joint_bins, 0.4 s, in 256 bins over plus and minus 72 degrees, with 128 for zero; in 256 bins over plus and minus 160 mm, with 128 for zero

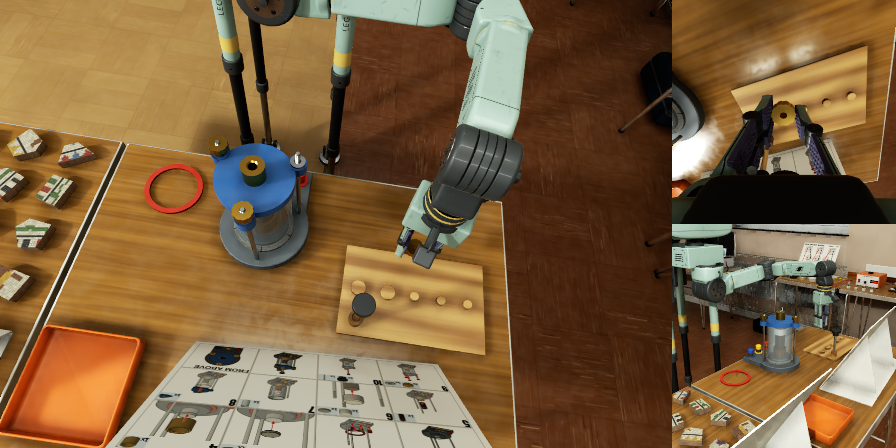R joints -87 96 81 101 82 97 5, 636 294 882, 0 0 -100, 35 94 0, 27. Torso joints 613. Base. Camera 883 134 1457, -43 4 -90, -8 99 8

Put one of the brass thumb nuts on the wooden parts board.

128 123 133 130 134 125 156 38 128 128 128 128
